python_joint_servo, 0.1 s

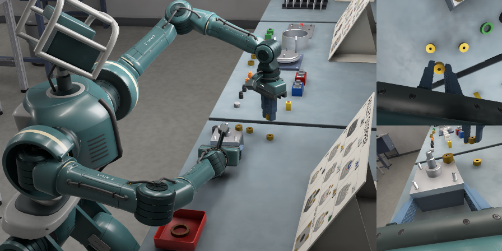R joints 84 11 -102 93 -37 10 -63, 398 218 28, -4 95 -30, 100 5 0, 84. L joints -43 136 30 84 126 -74 66, 502 368 70, 0 0 -100, -75 66 0, 20. Torso joints 280. Base. Camera 798 -1342 943, -28 84 -46, 96 28 -7
right.servo_j([1.460, 0.193, -1.777, 1.630, -0.640, 0.170, -1.096])
right.gripper.move(0.084)
left.servo_j([-0.748, 2.374, 0.517, 1.467, 2.193, -1.283, 1.151])
left.gripper.move(0.020)
torso.move(0.280)
base.move(0.000, 0.000, 0.000)

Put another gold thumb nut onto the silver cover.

right.servo_j([1.456, 0.193, -1.775, 1.631, -0.642, 0.169, -1.101])
right.gripper.move(0.074)
left.servo_j([-0.665, 2.366, 0.532, 1.563, 2.191, -1.319, 1.305])
left.gripper.move(0.000)
